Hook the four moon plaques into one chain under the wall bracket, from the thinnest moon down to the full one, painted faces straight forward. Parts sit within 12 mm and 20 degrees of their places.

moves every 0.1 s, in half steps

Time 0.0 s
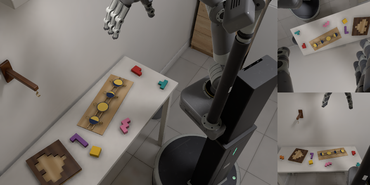C552 R499681478500600500417500444152t500408676i530590678m500590678r470590678e580668482

hold
B495500506
B484500520
B469499537
R505498488 B458498551
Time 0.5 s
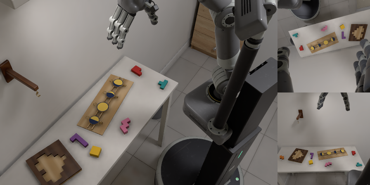C552 R504681462500600499422499438152t500408676i530590678m500590678r470590678e583668474

B452498558
R502498500 B453498557
B460498549
B471499535
B486499516
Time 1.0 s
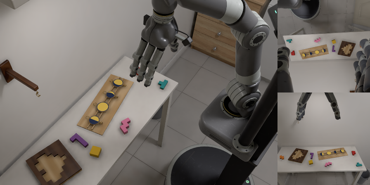C552 R522681425499600500434500425152t500408676i530590678m500590678r470590678e598668450

R496502510
R494502510
hold
hold
hold
